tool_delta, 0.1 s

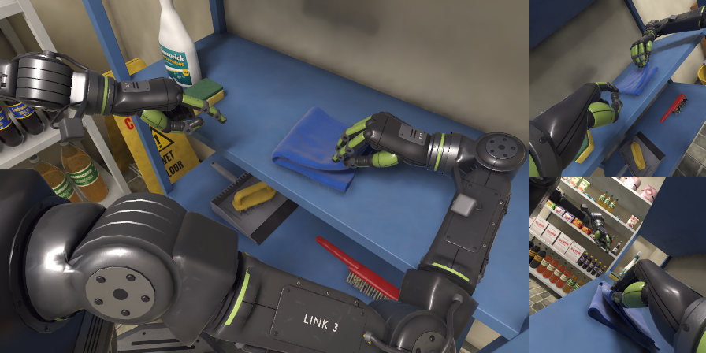R 116 431 426, -66 69 30, -63 -72 30, 0, tips 16 40 125, 21 53 126, 4 49 126, -13 47 121, -28 49 109. L -151 395 462, 37 92 12, -86 39 -33, 0, tips 33 -78 95, 29 -110 121, 5 -40 64, -10 -38 59, -22 -37 55. Camera 938, -4 74 67, 100 5 0

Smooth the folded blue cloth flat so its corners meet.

R500502498500500500500t503534484i499479491m501490495r500500500l500500500 L531477531506503509500t500500500i500499500m500500501r500500500l499500500
